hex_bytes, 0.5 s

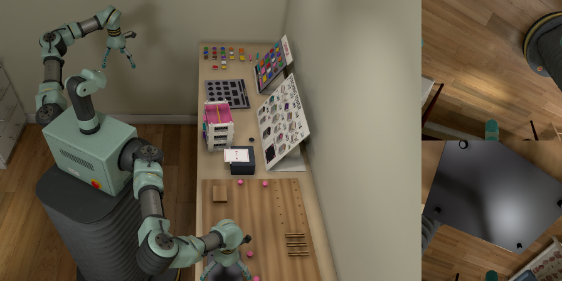R 80 1303 572, 0 100 0, 3 0 -100, 142, tips 0 -94 138, 82 47 139, -82 47 138. L -423 1083 1510, 0 100 0, 88 0 -48, 142, tips 0 82 147, 71 -41 147, -71 -41 147. Base. Camera 1391, 2 74 67, 100 -2 0

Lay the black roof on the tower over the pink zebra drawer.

8107FA8F07FE7FD7E30008008008008008008008008008007FE7FC800800800800000800800800800800800800800800800800800
